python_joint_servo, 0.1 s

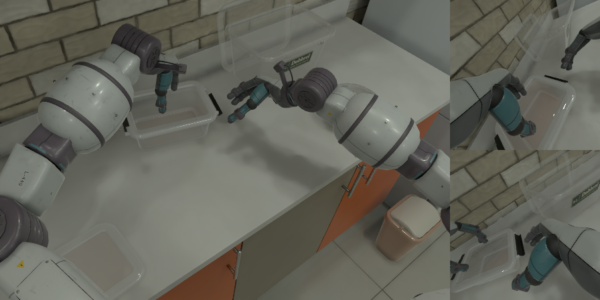R joints 118 8 -72 74 -107 52 -98, 865 318 119, -22 76 -61, 97 10 -22, 97, tips 21 0 154, 30 117 155, 6 117 154. L joints -43 113 92 86 81 -68 20, 845 504 145, 0 0 -100, -100 1 0, 74, tips 22 -11 153, 30 -106 155, 6 -105 154. Torso joints 291. Camera 56 260 841, 66 6 -75, 14 -99 5
right.servo_j([2.064, 0.141, -1.262, 1.289, -1.861, 0.913, -1.716])
right.gripper.move(0.097)
right.move_thumb(0.021, 0.000, 0.154)
right.move_index(0.030, 0.117, 0.155)
right.move_middle(0.006, 0.117, 0.154)
left.servo_j([-0.743, 1.975, 1.608, 1.505, 1.418, -1.192, 0.352])
left.gripper.move(0.074)
left.move_thumb(0.022, -0.011, 0.153)
left.move_index(0.030, -0.106, 0.155)
left.move_middle(0.006, -0.105, 0.154)
torso.move(0.291)

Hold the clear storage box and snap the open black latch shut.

right.servo_j([2.047, 0.146, -1.262, 1.297, -1.872, 0.889, -1.702])
right.move_thumb(0.022, -0.001, 0.154)
left.servo_j([-0.749, 1.967, 1.602, 1.515, 1.412, -1.174, 0.359])
